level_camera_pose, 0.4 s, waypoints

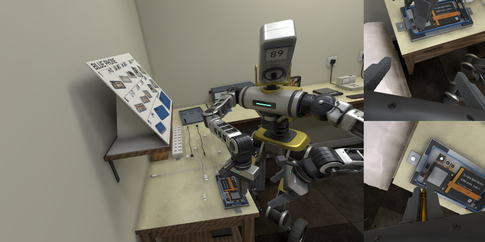R 143 553 507, -1 100 -1, -68 0 73, 9. L 245 542 476, -54 79 29, 47 0 88, 110. Base. Camera 612, -7 41 91, 99 17 0
R536638377499600499432500573009 L561636369446579529547500588110 B500500500

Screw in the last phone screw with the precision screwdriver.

R536639377500600500493500600000
